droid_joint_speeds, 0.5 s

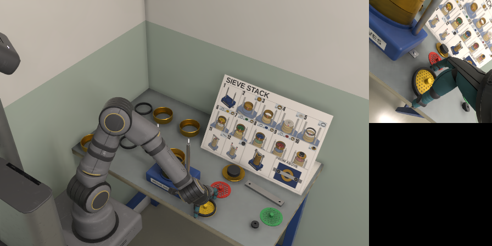R joints 8 21 -52 131 82 46 -121, 331 -243 14, 0 0 -100, 100 -1 0, 81, tips 13 -13 102, 18 87 105, 3 91 105. Torso joints 427. Base. Camera -506 -713 1207, 63 42 -65, 56 -83 1

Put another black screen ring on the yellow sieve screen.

[-0.12, -0.10, -0.14, -0.03, -0.17, 0.00, 0.17, 0.00, -0.002, 0.002, 0.000, 0.000, 0.000, 0.000, 0.000, 0.000, 0.000, 0.000, 0.000, 0.000, 0.000]
